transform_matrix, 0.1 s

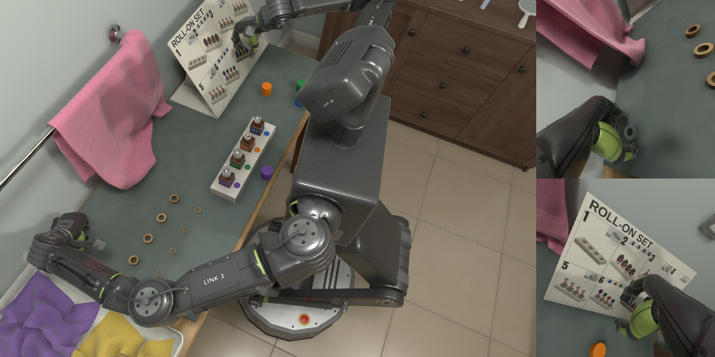R 352 -426 982, 0 1 -100, 91 -42 -1, 33, tips 15 23 124, 23 71 125, 6 71 125, -10 41 66, -21 39 60. L 622 240 812, 8 3 -100, -34 94 0, 28, tips 15 -17 124, 15 -76 125, 7 -43 74, -10 -40 66, -21 -39 60. Base. Camera 95 491 1836, 7 -49 -87, -97 -25 6
right matrix: 0.422 0.906 -0.005 0.352 0.906 -0.422 0.005 -0.426 0.003 -0.007 -1.000 0.982; gripper: 0.033; thumb: 0.015 0.023 0.124; index: 0.023 0.071 0.125; middle: 0.006 0.071 0.125; ring: -0.010 0.041 0.066; little: -0.021 0.039 0.060
left matrix: -0.935 -0.344 0.080 0.622 -0.343 0.939 0.029 0.240 -0.085 0.000 -0.996 0.812; gripper: 0.028; thumb: 0.015 -0.017 0.124; index: 0.015 -0.076 0.125; middle: 0.007 -0.043 0.074; ring: -0.010 -0.040 0.066; little: -0.021 -0.039 0.060
base: 0.000 0.000 0.000

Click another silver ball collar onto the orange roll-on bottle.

right matrix: 0.423 0.906 -0.003 0.352 0.906 -0.423 0.005 -0.426 0.004 -0.005 -1.000 0.982; index: 0.024 0.070 0.125; middle: 0.006 0.071 0.126; ring: -0.010 0.041 0.065; little: -0.021 0.039 0.059
left matrix: -0.936 -0.344 0.079 0.621 -0.343 0.939 0.027 0.240 -0.084 -0.002 -0.996 0.810; little: -0.021 -0.039 0.059
